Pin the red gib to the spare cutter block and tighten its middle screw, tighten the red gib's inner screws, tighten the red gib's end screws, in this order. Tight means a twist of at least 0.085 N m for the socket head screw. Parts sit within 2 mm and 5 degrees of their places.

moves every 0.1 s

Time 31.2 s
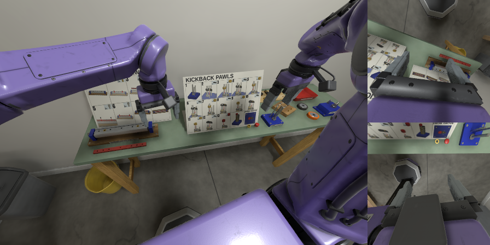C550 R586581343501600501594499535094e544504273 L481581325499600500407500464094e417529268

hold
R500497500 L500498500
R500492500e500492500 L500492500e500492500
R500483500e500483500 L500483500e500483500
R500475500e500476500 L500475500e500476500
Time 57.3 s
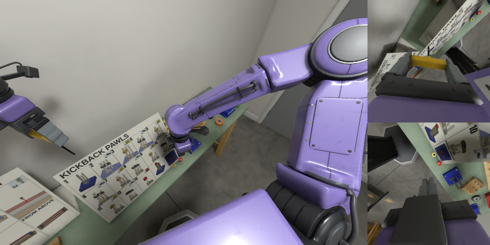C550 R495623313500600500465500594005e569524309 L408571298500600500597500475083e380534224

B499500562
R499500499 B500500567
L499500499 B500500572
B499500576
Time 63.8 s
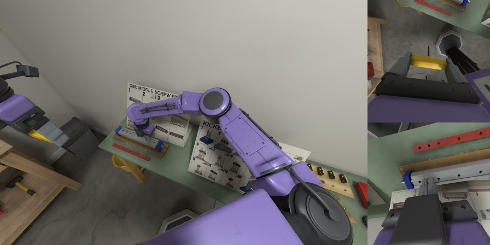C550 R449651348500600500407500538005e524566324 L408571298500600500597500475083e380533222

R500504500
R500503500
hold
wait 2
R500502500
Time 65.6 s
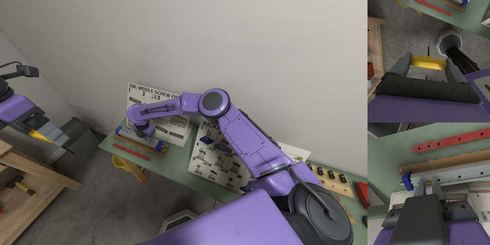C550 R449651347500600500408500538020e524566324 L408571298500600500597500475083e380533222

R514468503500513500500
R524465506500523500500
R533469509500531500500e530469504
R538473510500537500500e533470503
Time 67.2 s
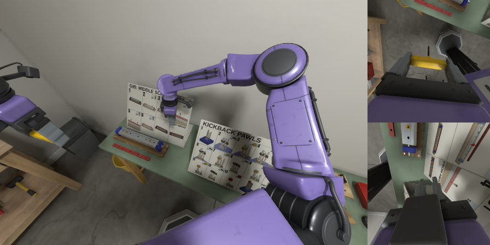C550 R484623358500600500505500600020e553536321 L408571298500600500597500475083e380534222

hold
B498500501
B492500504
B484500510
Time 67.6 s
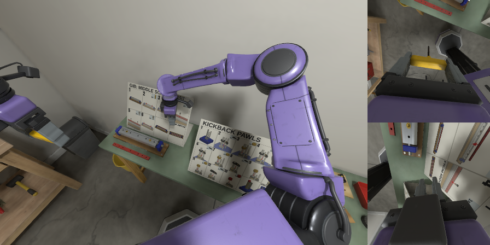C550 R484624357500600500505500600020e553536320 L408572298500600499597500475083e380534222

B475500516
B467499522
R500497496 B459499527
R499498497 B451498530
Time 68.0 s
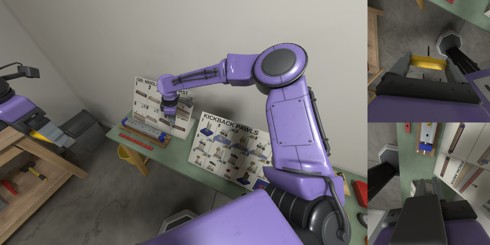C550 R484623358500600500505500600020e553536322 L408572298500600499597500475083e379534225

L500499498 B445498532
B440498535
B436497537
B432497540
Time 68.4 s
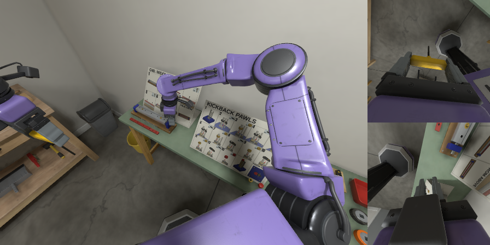C550 R484624358500600500505500600020e552536320 L408572298500600499597500475083e380534221

B429497539
B428497539
B428497540
B429497539
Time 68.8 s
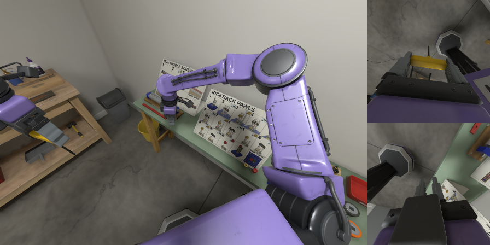C550 R484623358500600501505499600020e553536324 L408571298500600500597500475083e379534227

L501500500 B430497538
B434497537
B438498534
B443498530
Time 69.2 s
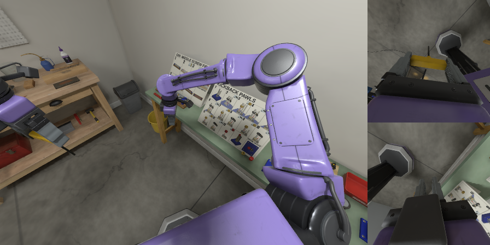C550 R484623358500600501505499600020e552536324 L408571298500600500597500475083e379534226

B449498527
L501500503 B456499524
B464499519
B472499516
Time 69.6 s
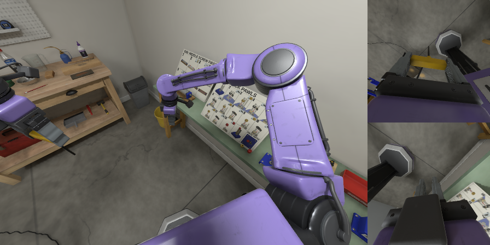C550 R484623358500600501505499600020e552536323 L408571298500600500597500475083e379534225

R501501503 B480499511
B489499505
B497499499
R500502502 B500499490
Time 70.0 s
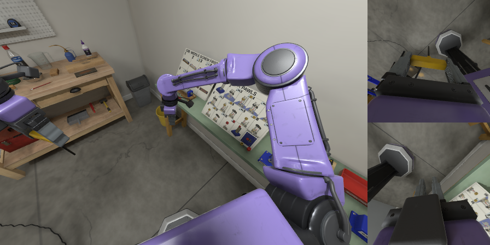C550 R484623358500600501505499600020e552536321 L408571298500600500597500475083e380534222

B500499478
L501500501 B500499465
R502499499 L503499500 B501499454
R503499500 B500499443
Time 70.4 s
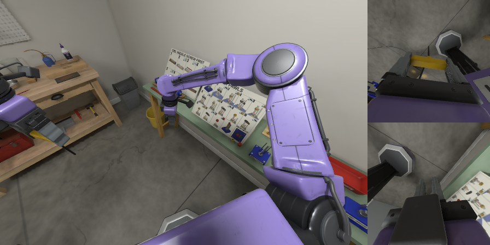C550 R484623358500600501505499600020e551536322 L408571299500600500597500475083e380534220

B500499435
B500499428
R501500500 B500499424
R501500499500501500500 L501499500 B499499422
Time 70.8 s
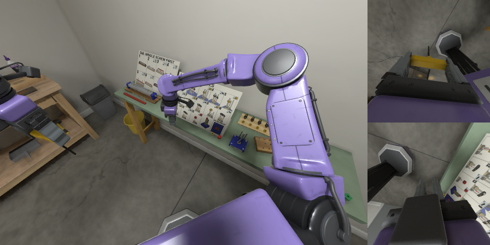C550 R485624358500600500505500600020e550536322 L408572298500600499597500475083e380533218

B499499422
R501499499 B500499424
B500499429
B499499436
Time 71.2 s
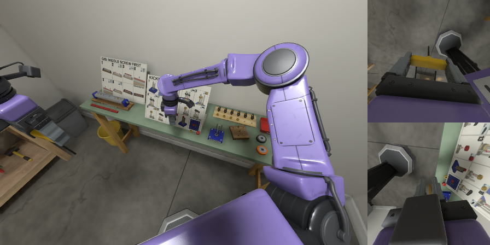C550 R485623358500600500506500600020e550536321 L408571299500600499597500475083e380533219

L499500499 B499499444
B499499454
R499499499 B500499466
R498500499 B500499479
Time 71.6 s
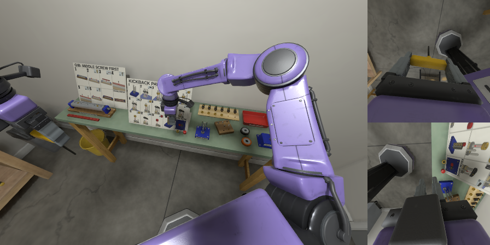C550 R484623358500600501506499600020e551536321 L408571299500600500597500475083e379533221

R498500499500499500500 L498500499 B499499491
R497500499
hold
hold
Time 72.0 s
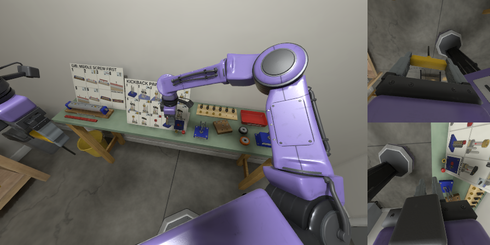C550 R484623358500600501505499600020e553536321 L408571298500600500597500475083e380534222

hold
hold
hold
R500500500
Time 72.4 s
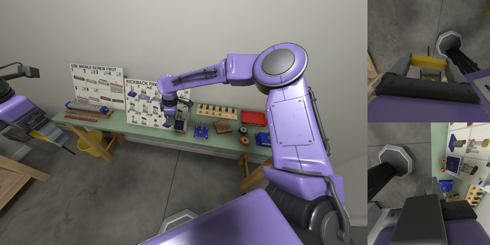C550 R484623358500600500505500600020e552536320 L408571298500600500597500475083e380534222

hold
hold
hold
hold
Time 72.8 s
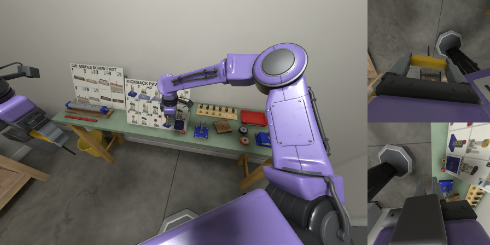C550 R484623358500600500505500600020e552536321 L408571298500600500597500475083e380534222

R509502499500504500500 B500500500
R520505498500508500500
R536509496500514500500
R549513495500519500500
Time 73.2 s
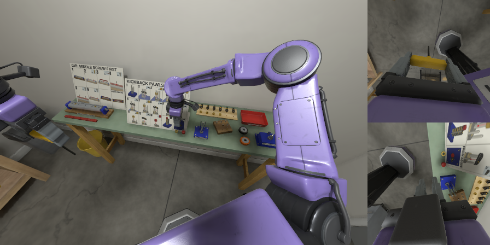C550 R493626357500600501518499598020e557534320 L408571298500600500597500475083e380534222

R558515494500523500500e540492490
R562516494500525500500e542494488
R563516494500525500500e541496487
R563517495500525499500e539497485
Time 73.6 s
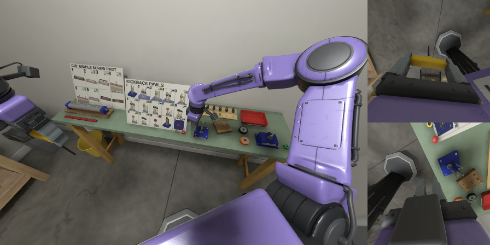C550 R513631355500600501544499590020e572532315 L408571298500600500597500475083e380534222

R563517494499525499500
R564518493499525499500
R564518493500525499500
R564517494500525499500e532501480
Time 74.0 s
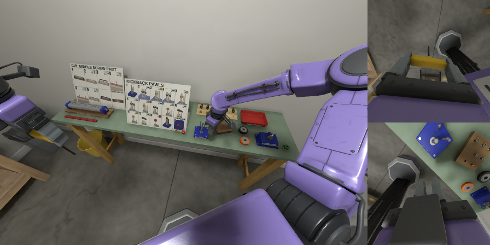C550 R540639353500600501573500568020e586531309 L408571298500600500597500475083e380534222

R563516497500526499500e530504482
R561515504500526499500e525506485
R554514519500525499500e516510495
R546511537500523499500e506515507
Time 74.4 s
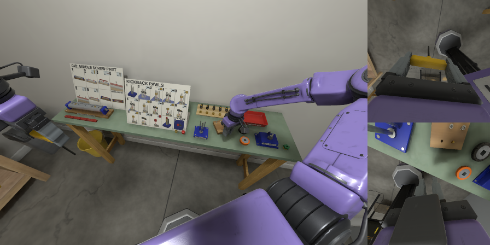C550 R561644357500600500591500541020e596534303 L408571298500600500597500475083e379534222

R535507553500519499500e497520519
R524507561500515499500e488523527
R515519555500511499500e483529532
R509532542500508499500e482532531
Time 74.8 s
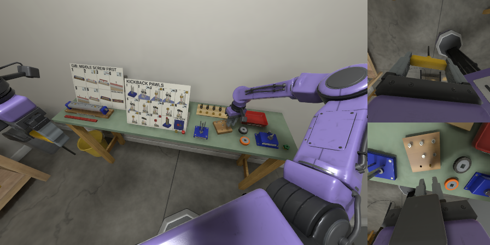C550 R570649376501600499597500523020e594543312 L408571298500600500597500475083e380534222

R505536523
R502530510502502500500
R500517503
R499507500
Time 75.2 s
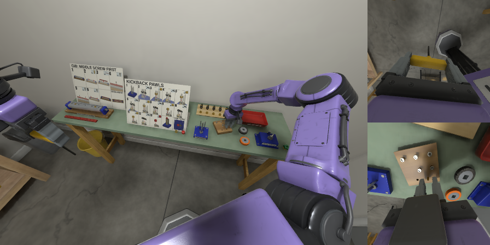C550 R571660380501600500598499520020e590551318 L408572298500600500597500475083e380534222

hold
R499500500
hold
hold
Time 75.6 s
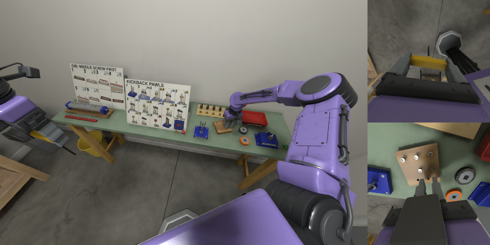C550 R571660380501600500598499520020e590551318 L408572298500600500597500475083e380534222

hold
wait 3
R500502501
R499504502
R499507502
